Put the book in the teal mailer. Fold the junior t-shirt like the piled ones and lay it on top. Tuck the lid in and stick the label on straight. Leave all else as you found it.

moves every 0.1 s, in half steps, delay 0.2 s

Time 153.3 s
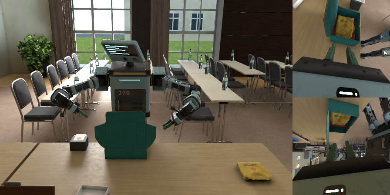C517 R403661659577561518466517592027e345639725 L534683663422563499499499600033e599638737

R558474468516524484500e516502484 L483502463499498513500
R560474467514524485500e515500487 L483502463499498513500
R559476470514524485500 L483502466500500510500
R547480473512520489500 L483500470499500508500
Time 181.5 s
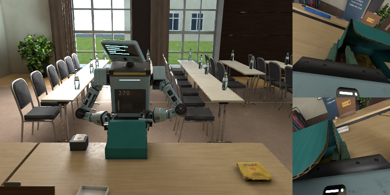C517 R434701674494513401401508507003e366695759 L503700691504513401400493495028e574676735

L500500500
hold
L502500499500502497540
L513498498504506495540
L528494495507510493539
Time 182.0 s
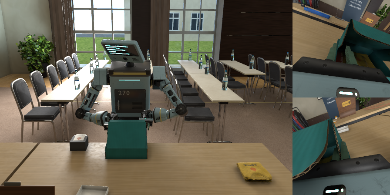C517 R434701674494513401401508507003e366694759 L503700693503512401400492496028e575677736

L543492489513516488500
L550490487517520483500
L546486485517520483500e570418519
L534486483517522483500e559420517
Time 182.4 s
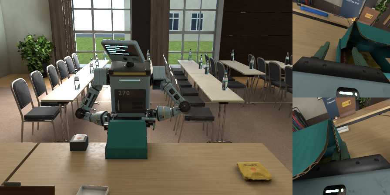C517 R434701674494513401401508507003e366694759 L509699692496518402400498504075e584669738

L523484481519522482500
L514486482520520480500
L510482480519520482500
L510484480519520482500
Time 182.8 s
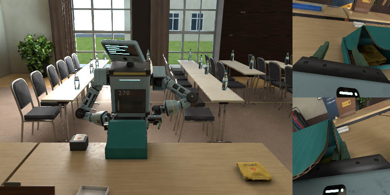C517 R434701674494513401401508507003e366695759 L517696689484532407403510520075e598652742

L510484480519520482500
L509484481519520482500
L509484481519520482500
L509484481519520482500
